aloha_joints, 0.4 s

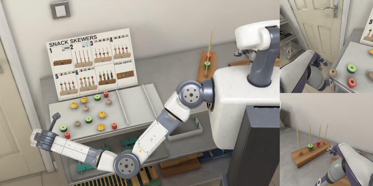R joints 74 56 -84 115 -117 36 -124, 536 -93 153, -3 48 -88, 94 32 14, 96, tips 15 -12 123, 21 106 124, 4 106 125, -13 107 122, -28 104 102. L joints -41 37 83 70 76 -63 0, 119 810 56, 46 -19 -86, -37 -93 0, 25, tips 15 -19 124, 15 -74 125, 6 -44 74, -10 -40 66, -21 -39 60. Torso joints 729. Base. Camera -840 372 1261, 72 3 -69, 2 -100 -1
[-0.716, 0.647, 1.452, 1.229, 1.331, -1.108, -0.007, 0.26, 0.015, -0.019, 0.124, 0.015, -0.074, 0.125, 0.006, -0.044, 0.074, -0.010, -0.040, 0.066, -0.021, -0.039, 0.060, 1.289, 0.979, -1.473, 2.012, -2.048, 0.635, -2.161, 1.00, 0.015, -0.012, 0.123, 0.021, 0.106, 0.124, 0.004, 0.106, 0.125, -0.013, 0.107, 0.122, -0.028, 0.104, 0.102, 0.729, 0.000, 0.000, 0.000]

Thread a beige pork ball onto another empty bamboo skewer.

[-0.690, 0.639, 1.419, 1.230, 1.316, -1.083, -0.006, 0.26, 0.015, -0.019, 0.124, 0.015, -0.075, 0.125, 0.006, -0.044, 0.074, -0.010, -0.040, 0.066, -0.021, -0.039, 0.060, 1.289, 0.979, -1.473, 2.011, -2.048, 0.635, -2.161, 1.00, 0.015, -0.012, 0.123, 0.021, 0.106, 0.124, 0.004, 0.106, 0.125, -0.013, 0.107, 0.122, -0.028, 0.104, 0.102, 0.729, 0.000, 0.000, 0.000]
